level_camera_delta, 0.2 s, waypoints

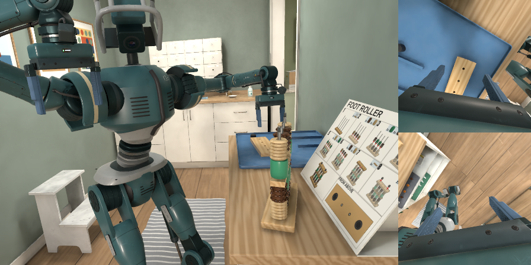R -276 62 564, 0 100 0, -67 0 -74, 110. L 288 260 1104, 2 99 -14, -99 0 -14, 90. Base. Camera 408, -2 25 97, 100 7 0

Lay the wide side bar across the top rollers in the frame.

R500501500 L494541578509509501506 B500500500
